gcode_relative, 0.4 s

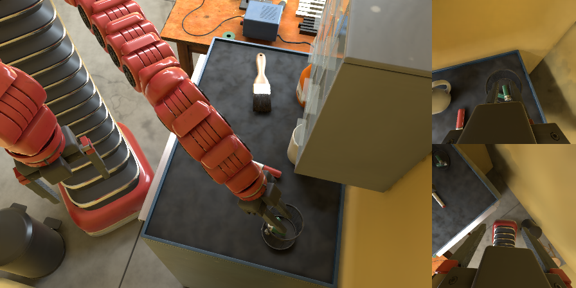R 626 64 270, 0 0 -100, 0 -100 0, 80. L 832 383 98, 48 34 -81, 57 -82 0, 24. Camera 945 165 814, -43 23 -87, 50 86 -2

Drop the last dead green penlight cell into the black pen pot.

T1 G91 G1 X0.0 Y-0.1 Z0.0
T2 G91 G1 X-28.8 Y-8.2 Z46.0 A-2.0 B3.0 C-0.5 S23.5
